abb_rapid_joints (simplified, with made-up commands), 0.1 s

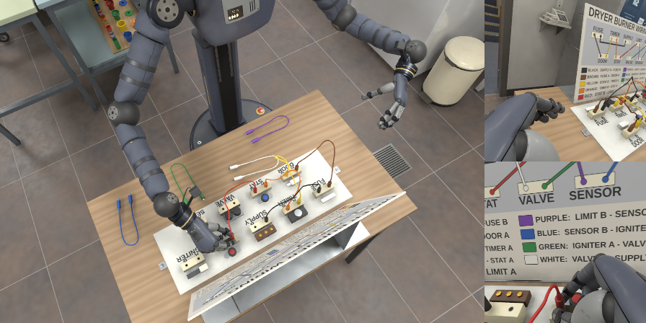R joints 26 47 -28 67 101 -33 -4, 639 -356 44, 23 67 -71, 97 -22 11, 0, tips 16 36 124, 16 58 125, 7 44 65, -10 42 58, -22 41 53. L joints 17 31 3 88 88 -74 0, 538 236 140, -15 -79 -59, -96 25 -9, 96, tips 15 12 123, 21 -106 124, 4 -106 125, -13 -107 122, -28 -104 102. Torso joints 763. Camera 941 -442 1131, -42 20 -89, 51 86 -4
T_ROB_R: MoveAbsJ [26.2,46.9,-27.9,66.6,100.5,-32.9,-3.6], v10, fine, tool0;
T_ROB_R: g_MoveTo 0.2;
T_ROB_R: Set_thumb [15.6,35.6,123.7];
T_ROB_R: Set_index [16.0,57.5,125.2];
T_ROB_R: Set_middle [6.8,44.1,65.2];
T_ROB_R: Set_ring [-10.2,42.3,58.4];
T_ROB_R: Set_little [-21.6,41.3,52.7];
T_ROB_L: MoveAbsJ [16.8,31.4,2.6,88.4,87.8,-74.1,-0.4], v10, fine, tool0;
T_ROB_L: g_MoveTo 96.0;
T_ROB_L: Set_thumb [15.0,12.0,123.1];
T_ROB_L: Set_index [21.1,-105.7,124.2];
T_ROB_L: Set_middle [4.0,-106.2,125.3];
T_ROB_L: Set_ring [-12.5,-106.9,121.5];
T_ROB_L: Set_little [-28.1,-104.4,102.2];
Set_torso [763.3];

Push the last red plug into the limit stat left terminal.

T_ROB_R: MoveAbsJ [26.2,46.1,-27.6,65.3,100.9,-33.1,-5.0], v60, fine, tool0;
T_ROB_R: g_MoveTo 0.0;
T_ROB_R: Set_thumb [15.1,48.1,119.7];
T_ROB_R: Set_index [18.0,46.1,121.3];
T_ROB_R: Set_middle [6.8,45.1,63.3];
T_ROB_R: Set_ring [-10.3,42.9,57.0];
T_ROB_R: Set_little [-21.4,41.5,52.0];
T_ROB_L: MoveAbsJ [17.0,31.4,2.5,88.2,87.7,-74.1,-0.3], v10, fine, tool0;
